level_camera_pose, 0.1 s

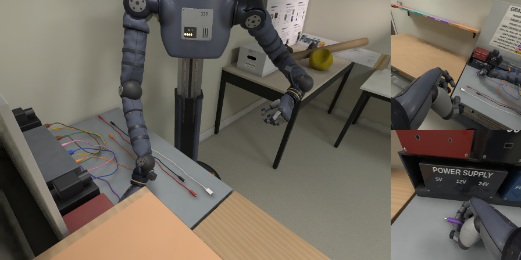R -173 790 485, 29 85 -44, -83 0 -56, 0, tips 18 35 105, 19 57 107, 7 43 71, -10 40 63, -21 39 56. L 291 492 773, -76 65 5, 8 1 100, 13, tips 17 -27 107, 17 -67 108, 6 -44 74, -10 -40 66, -21 -39 60. Base. Camera 786, 4 59 81, 100 -6 0
R457697371529585456417500444000t500500500i500500500m500500500r500500500l500500500 L573623443424565505508501600013t500500500i500500500m500500500r500500500l500500500 B500500500

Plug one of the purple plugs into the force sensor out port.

R457696371529585456417500444000t500503499i500497499m500500498r500500499l500501499
